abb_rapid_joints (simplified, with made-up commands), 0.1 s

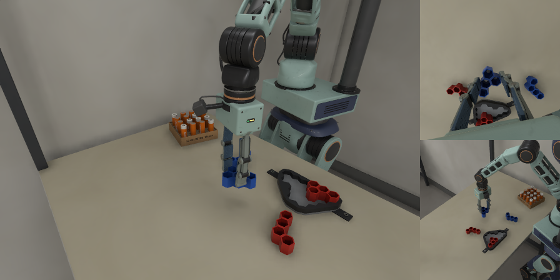R joints -39 35 -9 100 7 45 28, 459 268 108, 1 0 -100, -2 -100 0, 52. Torso joints 407. Base. Camera 723 664 462, -39 -78 -50, -89 45 0
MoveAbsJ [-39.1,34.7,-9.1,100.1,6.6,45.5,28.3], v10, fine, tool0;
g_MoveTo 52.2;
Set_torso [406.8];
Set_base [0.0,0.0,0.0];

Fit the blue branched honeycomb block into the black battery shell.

MoveAbsJ [-43.7,31.4,-7.8,105.2,5.2,43.6,30.1], v300, fine, tool0;
g_MoveTo 43.4;
